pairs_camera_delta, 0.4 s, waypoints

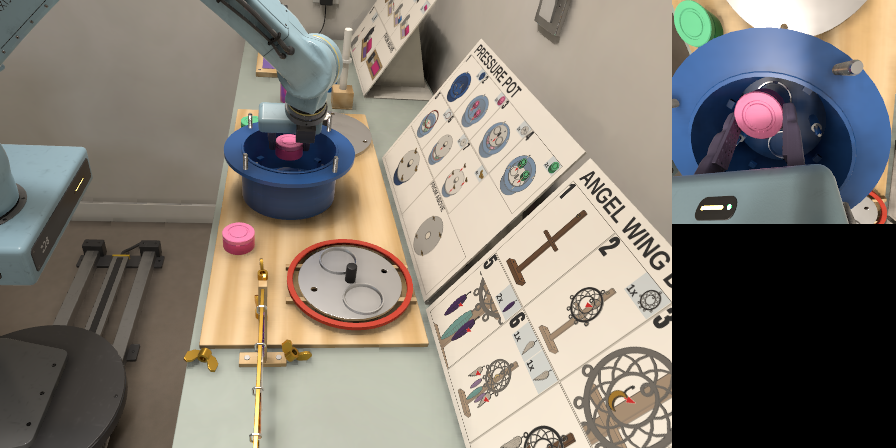R -60 -145 934, -11 46 88, 99 2 11, 48. Base. Camera 549, 8 -79 -60

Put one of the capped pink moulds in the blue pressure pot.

position x=-3 y=+18 z=+14 rotation rx=-0.1 ry=-0.1 rz=-0.1 grip=-10 | base forward=+0 left=+0 turn_left=+0.0
